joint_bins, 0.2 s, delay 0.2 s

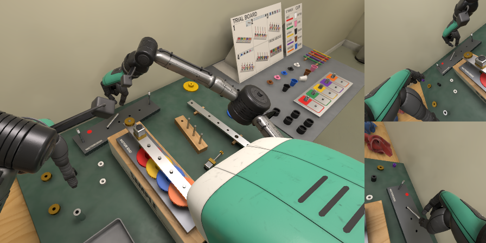R joints 122 14 -74 60 85 -74 7, 700 17 139, 1 0 -100, 77 64 1, 0, tips 15 35 124, 16 57 125, 6 44 74, -10 40 66, -22 40 59. L joints 121 54 -46 110 81 -115 49, 498 223 247, 0 0 -100, -100 0 0, 96, tips 15 12 123, 21 -106 124, 4 -106 125, -13 -107 122, -28 -104 102. Torso joints 81. Base. Camera 201 189 621, 48 -46 -75, -62 -78 8

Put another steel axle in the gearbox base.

123 150 135 146 133 123 118 1 128 128 128 128 128 128 128 128 128 128 128 128 128 128 128 128 128 128 128 128 128 128 255 128 128 128 128 128 128 128 128 128 128 128 128 128 128 128 128 128 128 128
